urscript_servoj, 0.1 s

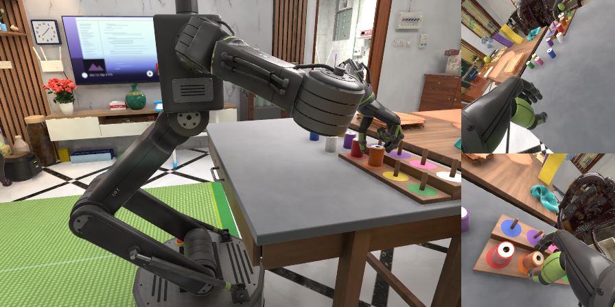R joints 57 55 -64 116 37 -82 71, 500 -247 806, 3 1 -100, 97 -24 2, 46, tips 15 17 125, 23 78 126, 6 77 125, -10 40 66, -21 39 60. L joints 90 112 -90 131 109 -51 -29, 305 356 887, 7 -6 -100, -76 65 -9, 30, tips 15 -25 124, 21 -69 126, 4 -69 125, -12 -69 122, -28 -72 109. Torso joints 311. Base. Camera -14 -855 1041, 16 93 -33, 98 -18 -2
servoj([0.9971, 0.9620, -1.1204, 2.0226, 0.6478, -1.4253, 1.2366]) # right
rq_move(133) # right
set_thumb([0.015, 0.017, 0.125]) # right
set_index([0.023, 0.078, 0.126]) # right
set_middle([0.006, 0.077, 0.125]) # right
set_ring([-0.010, 0.040, 0.066]) # right
set_little([-0.021, 0.039, 0.060]) # right
servoj([1.5664, 1.9604, -1.5682, 2.2854, 1.8950, -0.8976, -0.4986]) # left
rq_move(176) # left
set_thumb([0.015, -0.025, 0.124]) # left
set_index([0.021, -0.069, 0.126]) # left
set_middle([0.004, -0.069, 0.125]) # left
set_ring([-0.012, -0.069, 0.122]) # left
set_little([-0.028, -0.072, 0.109]) # left
set_torso([0.311])
set_base([0.000, 0.000, 0.0000])

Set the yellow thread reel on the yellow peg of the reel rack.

servoj([1.0308, 0.9641, -1.0964, 2.0335, 0.6887, -1.4626, 1.2170]) # right
rq_move(134) # right
set_little([-0.021, 0.039, 0.059]) # right
rq_move(177) # left
set_ring([-0.013, -0.069, 0.122]) # left
set_base([0.000, 0.000, -0.0001])
